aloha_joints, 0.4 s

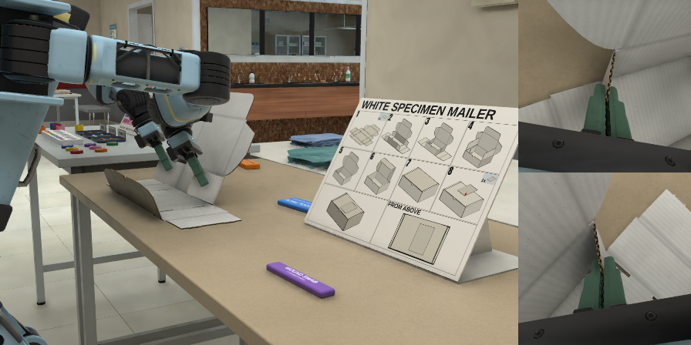R joints 107 10 -103 95 66 -107 123, 477 -93 59, 22 -51 -83, -63 -72 28, 2. L joints 123 45 -122 116 -110 37 52, 489 135 64, 29 -40 -87, -51 -83 21, 2. Torso joints 424. Base. Camera -199 -1355 331, 54 82 -17, 83 -55 0
[2.155, 0.783, -2.126, 2.029, -1.916, 0.642, 0.901, 0.02, 1.872, 0.177, -1.799, 1.664, 1.158, -1.869, 2.152, 0.02, 0.424, 0.000, 0.000, 0.000]

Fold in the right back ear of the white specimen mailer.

[2.146, 0.773, -2.131, 2.018, -1.920, 0.646, 0.903, 0.00, 1.885, 0.127, -1.832, 1.581, 1.220, -1.870, 2.186, 0.00, 0.426, 0.000, 0.000, 0.000]
